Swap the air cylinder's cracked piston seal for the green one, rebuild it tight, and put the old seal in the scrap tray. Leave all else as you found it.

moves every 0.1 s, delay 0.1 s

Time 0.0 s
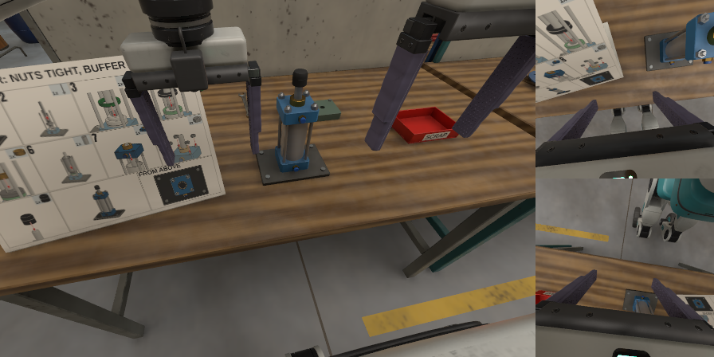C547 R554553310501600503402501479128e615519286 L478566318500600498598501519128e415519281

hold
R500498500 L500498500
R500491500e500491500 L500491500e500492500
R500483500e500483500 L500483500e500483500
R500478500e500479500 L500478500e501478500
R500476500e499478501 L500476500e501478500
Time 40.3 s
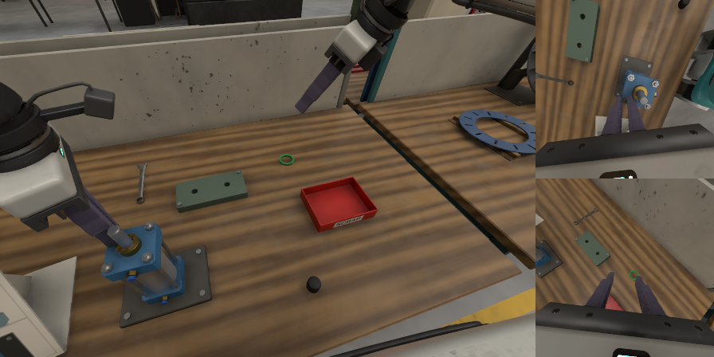C547 R519567359459588525554501584050e606520295 L439584289498600499570501429012e376528250

L500501501500446499500
L500501501500446500500
L499501501500446500500
L499501501500446500500
L500501501500446500500e500494498
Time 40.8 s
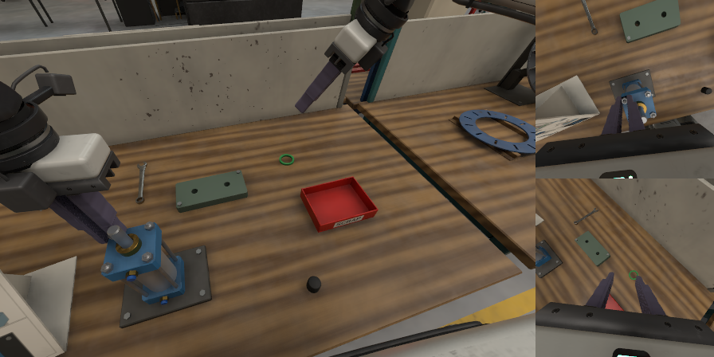C547 R519567359459588525554501584050e606520295 L439584290500600498597501524012e376526249

L500501501500446500500
L499501501500446500500
L499501501500448500500e500493497
L499501501500456500500
L500501500500466500515
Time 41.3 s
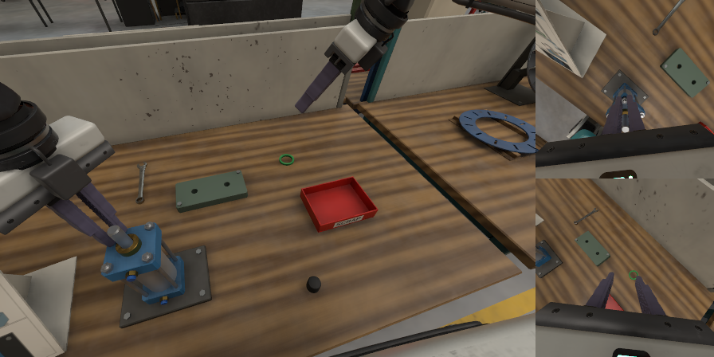C547 R519567359459588525554501584050e606520295 L439584291502600499531501595012e376523248

L500501500500480500509
hold
hold
L500500500
hold
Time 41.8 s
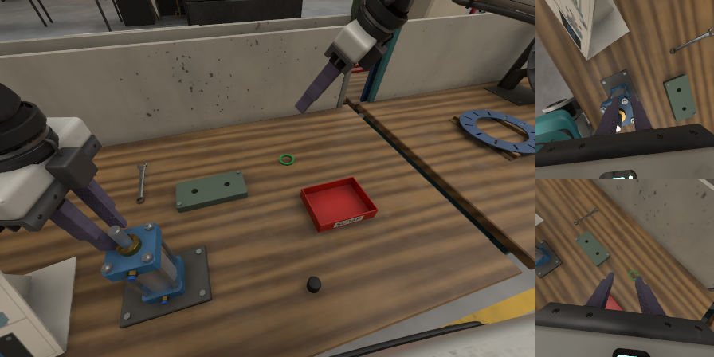C547 R519567359459588525554501584050e606520295 L438584291502600499498501600024e376522248

L500500500500502500500
L500498500500514500500
L500495500500528500500
L500493500500540500500
L499492500500549500500e501500501
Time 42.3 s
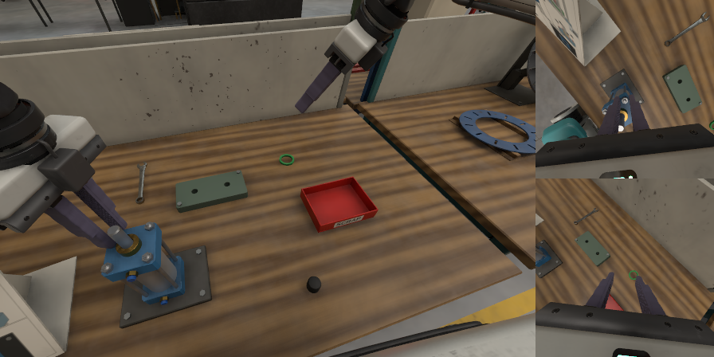C547 R519567359459588525554501584050e606520295 L439583291502600499520501598021e376522248

L500494500500553500500e500501501
L500497500500553500500e500503502
L500500500500553500500
L500500500500554500500
L500500500501554500500
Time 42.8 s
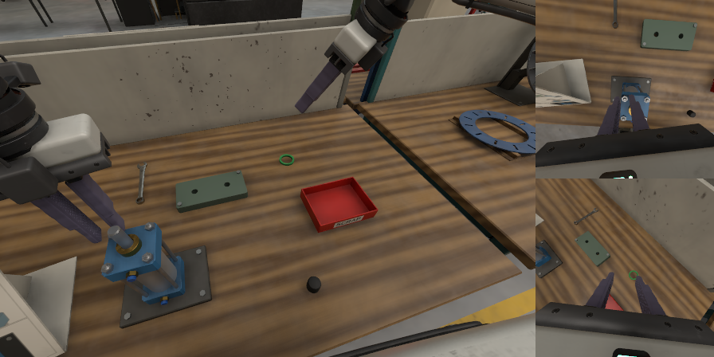C547 R519567359459588525554501584050e606520295 L439581290501600498593500538021e376524249

L500500500501553500500
L500500500500553501500e500503502
L500500500500554501500
L500500500500553500500
L500501500500553500500
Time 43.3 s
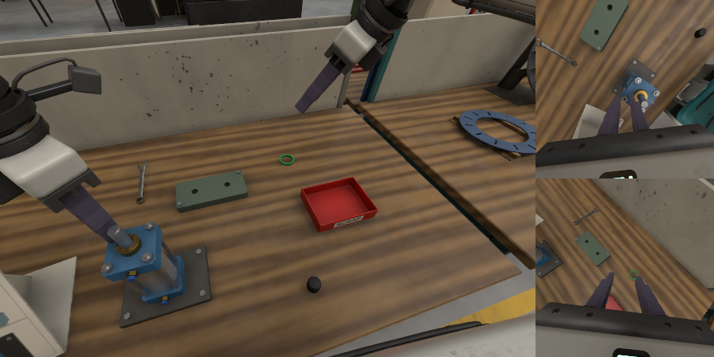C547 R519567359459588525554501584050e606520295 L440580289498600499580501440021e376527250

L500501500500553500500e501503502
L501500501500554500500
L500500501500554500500
L499502500500553500500
L499505500500553500500e499506500
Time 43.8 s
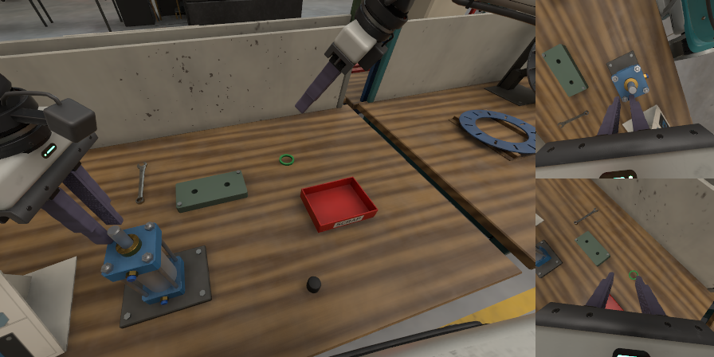C547 R519567359459588525554501584050e606520295 L439581289499600500490500401021e376531252

L500507500501552500500e500505500
L500507500501544500500e499505499
L500505500500534500479
L500503500500519500500
L500501500500506500500
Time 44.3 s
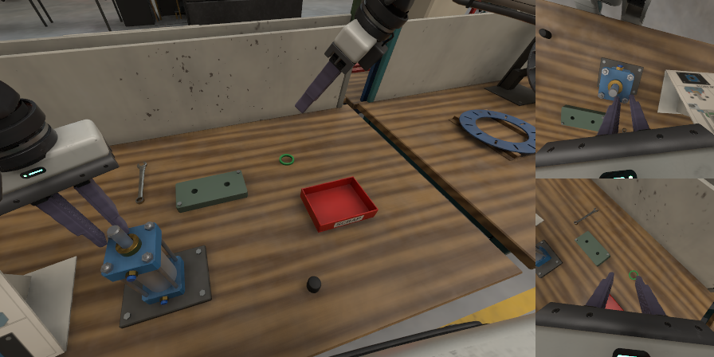C547 R519567359459588525554501584050e606520295 L438583289500600502417501444021e376533252

hold
hold
hold
L500500500500498500500
L500500500500486500500
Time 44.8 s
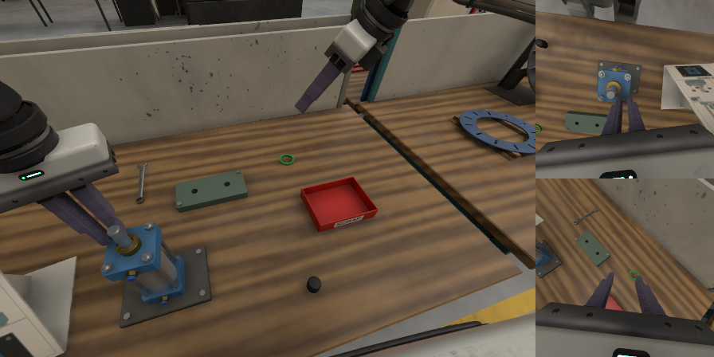C547 R519567359459588525554501584050e606520295 L438584289500600502414501449012e376534252

L500500500500472500500
L500500500500460500500
L500500500500451500500
L500500500500447500500e501492499
L500500500500447500500
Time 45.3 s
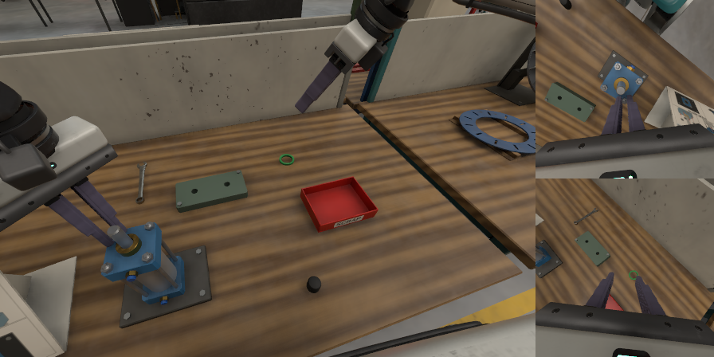C547 R519567359459588525554501584050e606520295 L438584289499600501457501410012e376533252

L500500500500447500500
L500500500500447500500
L500500500500446500500
L500500500500446500500e500493498
L500500500500447500500
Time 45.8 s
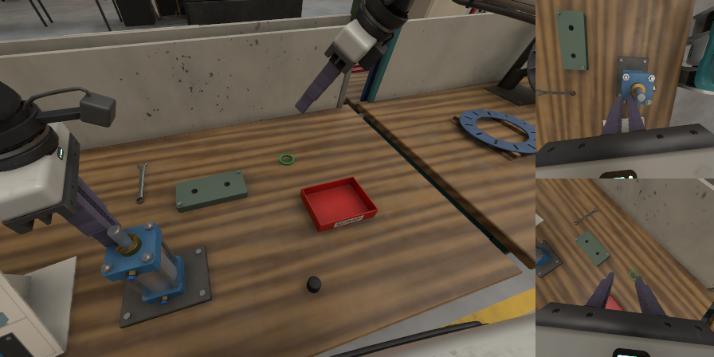C547 R519567359459588525554501584050e606520295 L439584289498600500555501417012e376531251

L500500500500447500500
L500500500500447500500
L500500500500446500500e500493498
L500500500500446500500
L500500500500447500500
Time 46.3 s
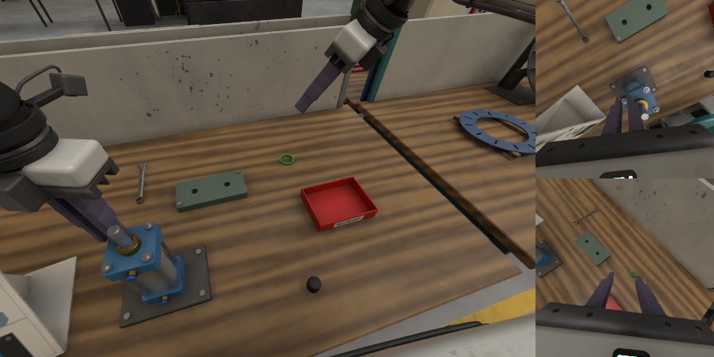C547 R519567359459588525554501584050e606520295 L440584290499600498600501504012e376527250

L500500500500447500500
L500500500500446500500
L500500500500446500500e499494497
L500500500500448500500
L500500500500456500500
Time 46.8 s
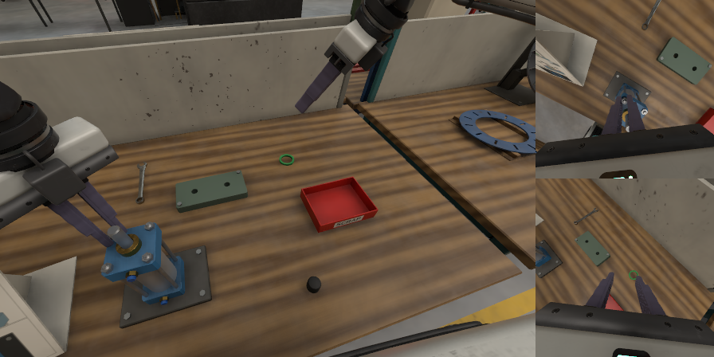C547 R519567359459588525554501584050e606520295 L439584291501600498548501588012e376525249

L500500500500466500500
L499500500500481500500
hold
hold
L500500500500500500515
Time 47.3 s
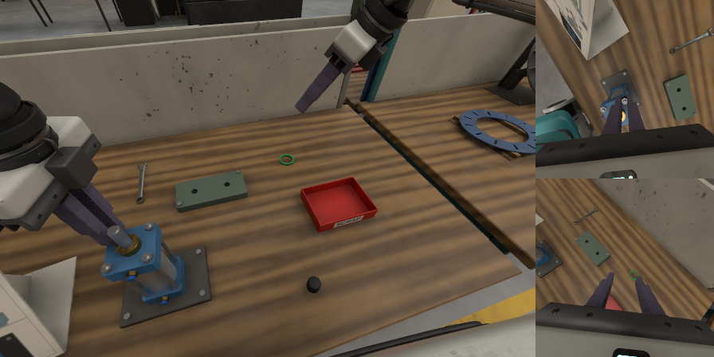C547 R519567359459588525554501584050e606520295 L438584291502600499498501600012e376524249

L500500500500500500509
hold
hold
hold
hold
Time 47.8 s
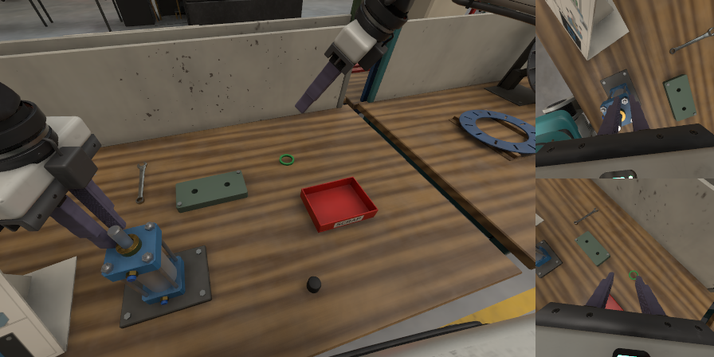C547 R519567359459588525554501584050e606520295 L438584291502600499498501600021e376524249

L500500500500503500500
L500498500500514500500e500497499
L500496500500527500500
L500493500500540500500
L500492500500549500500
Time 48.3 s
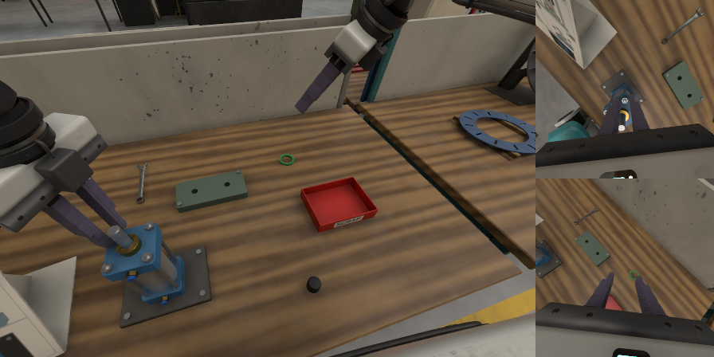C547 R519567359459588525554501584050e606520295 L439582291502600499528501596021e376523249

L500495500500553500500
L500498500500553500500e500502501
L500500500500553500500
L500500501500554500500
L500500500500554500500
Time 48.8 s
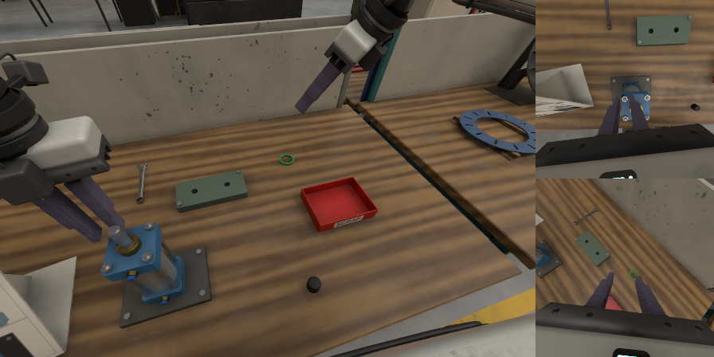C547 R519567359459588525554501584050e606520295 L440580290500600498596500528021e376525249

L500500500500553500500
L500500500500553500500e500502501
L500500500500553500500
L500500500501554500500
L500500500501554500500
